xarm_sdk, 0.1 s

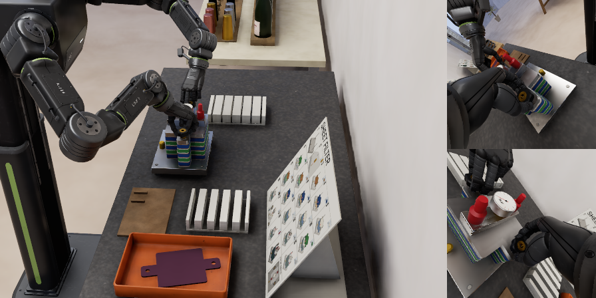R 439 -85 951, -2 1 -100, 93 36 -1, 25, tips 8 22 104, 21 58 105, 7 61 105, -8 35 48, -18 34 43. L 441 79 951, 0 1 -100, 27 96 1, 26, tips 15 -21 105, 20 -59 105, 5 -59 105, -8 -35 48, -18 -34 44. Base. Camera 697 -1558 1882, -8 83 -56, 100 8 -1
right.set_servo_cartesian([439.2, -85.3, 951.3, -179.3, -0.6, 110.8])
right.set_gripper_position(267)
right.move_thumb(8.1, 21.6, 103.8)
right.move_index(21.0, 58.3, 104.7)
right.move_middle(7.3, 60.9, 105.1)
right.move_ring(-8.0, 34.5, 47.6)
right.move_little(-18.1, 34.4, 43.3)
left.set_servo_cartesian([440.8, 79.5, 951.3, 179.5, 0.1, 164.6])
left.set_gripper_position(270)
left.move_thumb(15.3, -20.8, 104.5)
left.move_index(20.3, -59.5, 105.4)
left.move_middle(5.1, -58.5, 105.0)
left.move_ring(-8.1, -34.6, 47.7)
left.move_little(-18.2, -34.1, 43.7)
base.move(0.0, 0.0, 0.0)

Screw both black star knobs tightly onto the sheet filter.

right.set_servo_cartesian([439.9, -86.4, 951.7, -179.6, 0.0, 98.0])
right.set_gripper_position(110)
right.move_thumb(21.1, 54.6, 88.8)
right.move_index(17.9, 42.2, 99.1)
right.move_middle(4.3, 39.9, 96.1)
right.move_ring(-8.1, 34.4, 47.6)
right.move_little(-18.0, 35.1, 42.7)
left.set_servo_cartesian([439.4, 78.7, 951.5, 180.0, 0.0, 152.1])
left.set_gripper_position(115)
left.move_thumb(15.3, -54.8, 89.5)
left.move_index(17.8, -38.3, 98.3)
left.move_middle(4.1, -41.9, 98.2)
left.move_ring(-8.2, -34.7, 47.4)
left.move_little(-18.2, -35.1, 42.7)
base.move(0.1, 0.1, 0.0)
